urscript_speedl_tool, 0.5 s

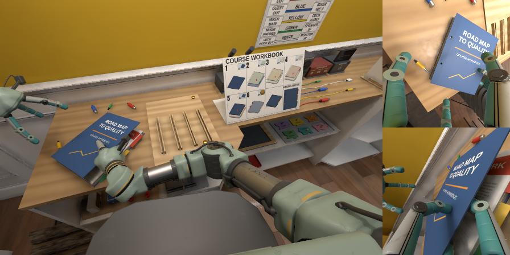R -336 507 353, -63 24 74, 22 97 -13, 20, tips 0 4 131, 18 17 148, -18 16 147. L -521 421 401, 38 91 17, 81 -42 41, 142, tips 0 82 147, 71 -41 147, -71 -41 147. Base. Head -9 49. Camera 587, 0 75 66, 100 0 0

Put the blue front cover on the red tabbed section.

speedl(in_tool([-0.003, 0.019, 0.005, 0.00, 0.00, 0.00]), a=5) # right
rq_move(248) # right
set_thumb([0.000, 0.000, 0.000]) # right
set_index([0.000, 0.000, 0.000]) # right
set_middle([0.000, 0.000, 0.000]) # right
speedl(in_tool([0.000, 0.000, 0.000, 0.00, 0.00, 0.00]), a=5) # left
rq_move(0) # left
set_thumb([0.000, 0.000, 0.000]) # left
set_index([0.000, 0.000, 0.000]) # left
set_middle([0.000, 0.000, 0.000]) # left
set_base([0.000, 0.000, 0.000])
set_head([0.00, 0.00])
